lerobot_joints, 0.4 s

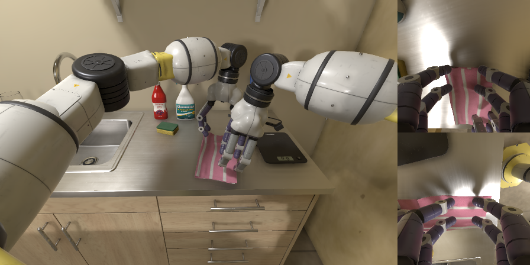R joints 102 7 -90 76 -71 82 57, 700 122 954, -6 23 -97, -98 -21 1, 45, tips 29 -36 234, 29 35 234, -29 35 234, -29 -35 234. L joints 105 14 -104 52 -73 100 -44, 868 225 944, -12 10 -99, 16 -98 -11, 70, tips 30 50 232, 29 -45 232, -29 -45 232, -29 43 231. Torso joints 522. Camera 155 33 1408, 78 31 -54, 37 -93 0
{"right_j1.pos": 101.9, "right_j2.pos": 7.2, "right_j3.pos": -90.3, "right_j4.pos": 76.4, "right_j5.pos": -71.1, "right_j6.pos": 82.4, "right_j7.pos": 57.3, "right_grip.pos": 23, "right_thumb_x.pos": 29.0, "right_thumb_y.pos": -35.6, "right_thumb_z.pos": 234.2, "right_index_x.pos": 29.5, "right_index_y.pos": 35.5, "right_index_z.pos": 234.5, "right_middle_x.pos": -29.5, "right_middle_y.pos": 35.3, "right_middle_z.pos": 234.2, "right_ring_x.pos": -29.5, "right_ring_y.pos": -34.6, "right_ring_z.pos": 234.4, "left_j1.pos": 104.7, "left_j2.pos": 13.9, "left_j3.pos": -103.6, "left_j4.pos": 51.7, "left_j5.pos": -73.0, "left_j6.pos": 100.1, "left_j7.pos": -44.3, "left_grip.pos": 34, "left_thumb_x.pos": 29.5, "left_thumb_y.pos": 50.0, "left_thumb_z.pos": 232.5, "left_index_x.pos": 29.5, "left_index_y.pos": -45.1, "left_index_z.pos": 231.8, "left_middle_x.pos": -29.5, "left_middle_y.pos": -45.3, "left_middle_z.pos": 231.8, "left_ring_x.pos": -29.5, "left_ring_y.pos": 42.8, "left_ring_z.pos": 231.4, "t1.pos": 521.5}

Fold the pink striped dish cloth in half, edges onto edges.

{"right_j1.pos": 102.0, "right_j2.pos": 7.3, "right_j3.pos": -90.3, "right_j4.pos": 76.5, "right_j5.pos": -71.1, "right_j6.pos": 82.4, "right_j7.pos": 57.4, "right_grip.pos": 23, "right_thumb_x.pos": 28.9, "right_thumb_y.pos": -35.6, "right_thumb_z.pos": 234.2, "right_index_x.pos": 29.5, "right_index_y.pos": 35.4, "right_index_z.pos": 234.4, "right_middle_x.pos": -29.5, "right_middle_y.pos": 35.7, "right_middle_z.pos": 234.3, "right_ring_x.pos": -29.5, "right_ring_y.pos": -35.0, "right_ring_z.pos": 234.1, "left_j1.pos": 104.8, "left_j2.pos": 13.3, "left_j3.pos": -103.6, "left_j4.pos": 52.0, "left_j5.pos": -71.9, "left_j6.pos": 100.3, "left_j7.pos": -34.4, "left_grip.pos": 46, "left_thumb_x.pos": 29.5, "left_thumb_y.pos": 59.2, "left_thumb_z.pos": 234.8, "left_index_x.pos": 29.5, "left_index_y.pos": -58.5, "left_index_z.pos": 235.0, "left_middle_x.pos": -29.5, "left_middle_y.pos": -58.5, "left_middle_z.pos": 235.0, "left_ring_x.pos": -29.5, "left_ring_y.pos": 58.7, "left_ring_z.pos": 234.5, "t1.pos": 521.5}
